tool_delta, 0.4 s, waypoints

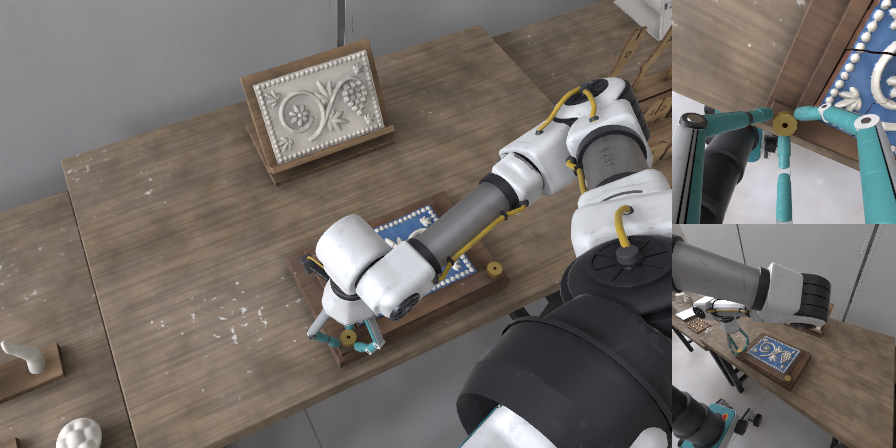R 23 937 378, 0 100 0, 93 0 36, 28, tips 0 -21 199, 18 10 199, -18 11 199. Base. Camera 997, 0 84 55, 100 0 0

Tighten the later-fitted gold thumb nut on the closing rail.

R500501500500500500479t500509498i487493496m513493496 B500500500
